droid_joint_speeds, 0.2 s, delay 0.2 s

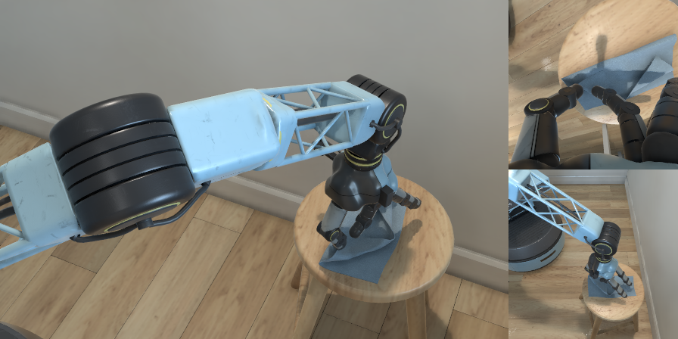R joints 26 55 46 84 -43 61 11, 825 10 500, -2 -2 -100, 95 31 -3, 14, tips 0 -30 176, 30 123 159, 0 7 178, -30 123 158. Torso joints 80. Camera 421 -649 1480, 22 64 -73, 94 -35 -3

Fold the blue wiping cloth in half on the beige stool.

[0.02, 0.05, 0.10, 0.00, -0.11, 0.04, -0.58, 0.96, 0.000, 0.013, 0.000, 0.000, 0.000, 0.000, 0.000, 0.000, 0.000, 0.000, 0.000, 0.000, -0.001]
